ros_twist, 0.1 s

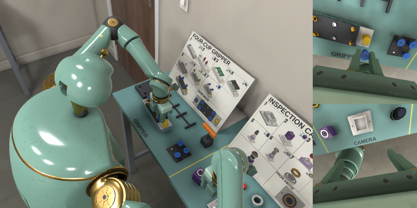R 375 -333 996, -1 0 -100, 0 -100 0, 110. L 437 105 896, 1 -1 -100, -2 -100 1, 22. Base. Camera 30 -563 1828, 34 59 -73, 87 -50 0

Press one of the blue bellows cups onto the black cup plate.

right_twist: {linear: {x: 0.000, y: 0.000, z: 0.000}, angular: {x: 0.00, y: 0.00, z: 0.00}}
right_gripper: {position: 0.110}
left_twist: {linear: {x: 0.018, y: 0.219, z: 0.013}, angular: {x: 0.01, y: -0.03, z: -0.09}}
left_gripper: {position: 0.020}
cmd_vel: {linear: {x: 0.000, y: 0.000}, angular: {z: 0.00}}
